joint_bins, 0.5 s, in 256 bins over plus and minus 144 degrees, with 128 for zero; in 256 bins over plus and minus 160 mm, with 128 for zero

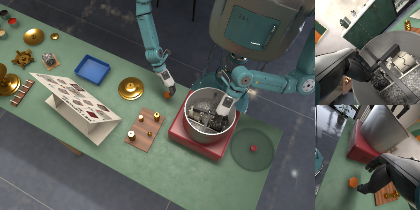R joints 68 56 -117 91 112 -11 -53, 389 -260 105, 1 0 -100, 50 87 0, 57, tips 15 11 125, 21 83 126, 4 82 125. L joints 41 13 -57 101 9 -91 58, 477 37 250, 0 0 -100, -100 0 0, 7, tips 15 -36 125, 17 -58 124, 4 -58 125. Torso joints 437. Base. Camera 986 8 1360, -35 -20 -92, -46 89 -2

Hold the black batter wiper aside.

128 128 128 128 128 128 128 151 128 128 128 128 128 128 128 128 128 129 128 128 128 129 128 128 0 127 128 128 128 128 129 128 128 128 128 128 128 128
